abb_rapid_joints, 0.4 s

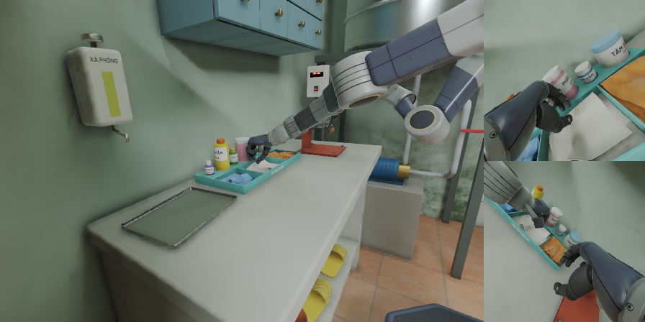R joints -29 37 54 98 0 -87 -44, 558 -223 152, 13 4 -99, 95 27 13, 42, tips 15 18 124, 24 75 125, 6 75 125, -10 40 66, -22 39 60. L joints -10 66 -98 23 13 -28 88, 753 -23 45, 40 -3 -92, -91 8 -40, 13, tips 15 -33 124, 24 -61 126, 6 -61 126, -10 -40 66, -22 -39 59. Torso joints 566. Base. Camera 250 731 312, 58 -76 -29, -81 -59 -5
T_ROB_R: MoveAbsJ [-28.7,36.8,54.2,98.4,0.5,-86.6,-44.2], vmax, fine, tool0;
T_ROB_R: g_MoveTo 42.1;
T_ROB_R: Set_thumb [14.8,18.2,124.0];
T_ROB_R: Set_index [23.7,75.3,124.9];
T_ROB_R: Set_middle [6.2,75.4,125.0];
T_ROB_R: Set_ring [-9.9,40.0,65.8];
T_ROB_R: Set_little [-21.6,39.3,59.6];
T_ROB_L: MoveAbsJ [-10.2,66.1,-97.7,22.8,13.4,-27.7,87.8], vmax, fine, tool0;
T_ROB_L: g_MoveTo 13.0;
T_ROB_L: Set_thumb [14.9,-32.8,124.4];
T_ROB_L: Set_index [23.6,-60.5,125.6];
T_ROB_L: Set_middle [6.4,-61.0,125.6];
T_ROB_L: Set_ring [-10.1,-40.3,65.8];
T_ROB_L: Set_little [-21.8,-39.0,59.3];
Set_torso [566.2];
Set_base [0.0,0.0,0.0];

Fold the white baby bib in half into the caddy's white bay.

T_ROB_R: MoveAbsJ [-28.7,36.9,54.2,98.5,0.4,-86.8,-44.2], vmax, fine, tool0;
T_ROB_R: g_MoveTo 42.2;
T_ROB_R: Set_thumb [14.9,18.1,124.0];
T_ROB_R: Set_index [23.6,75.3,124.9];
T_ROB_R: Set_middle [6.2,75.5,125.0];
T_ROB_R: Set_little [-21.8,39.5,59.1];
T_ROB_L: MoveAbsJ [-1.0,72.8,-98.3,41.3,28.7,-39.3,74.6], vmax, fine, tool0;
T_ROB_L: g_MoveTo 12.9;
T_ROB_L: Set_thumb [14.9,-32.9,124.5];
T_ROB_L: Set_index [23.7,-61.1,125.6];
T_ROB_L: Set_middle [6.1,-61.3,125.7];
T_ROB_L: Set_ring [-10.2,-40.0,66.3];
T_ROB_L: Set_little [-21.6,-39.0,59.5];
Set_torso [565.1];
